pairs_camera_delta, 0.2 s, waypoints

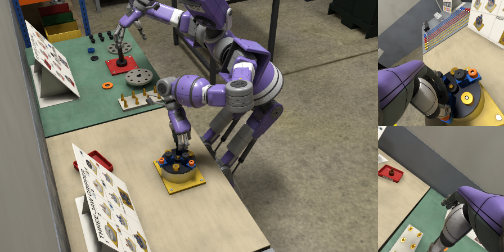R -247 -368 1833, 2 77 64, -90 29 -32, 96, tips 15 -12 123, 21 106 124, 4 106 125, -13 107 122. L -39 66 1630, 2 77 64, -47 -55 69, 32, tips 16 -23 125, 24 -70 125, 6 -70 125, -10 -41 65. Base. Camera 1211, -2 -77 -64

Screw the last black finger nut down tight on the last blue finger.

R: position x=+1 y=+0 z=+0 | L: position x=+1 y=+0 z=+0 rotation rx=+0.1 ry=+0.1 rz=-0.6 thumb thumb_x=+0 thumb_y=+0 thumb_z=+0 index index_x=+0 index_y=+0 index_z=+0 ring ring_x=+0 ring_y=+0 ring_z=-1 | base forward=+0 left=+0 turn_left=+0.0
